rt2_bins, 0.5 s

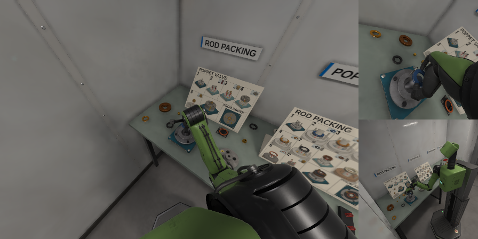R 478 -244 116, 0 1 -100, 92 -40 0, 27, tips 16 19 107, 17 77 108, 6 45 63, -10 43 55. Base. Head -26 49. Camera 121 -34 641, 59 -29 -75, -44 -90 0

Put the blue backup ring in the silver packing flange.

0 127 127 124 129 128 127 224 128 128 128 128 128 128 128 128 128 128 128 128 128 128 128 128 128
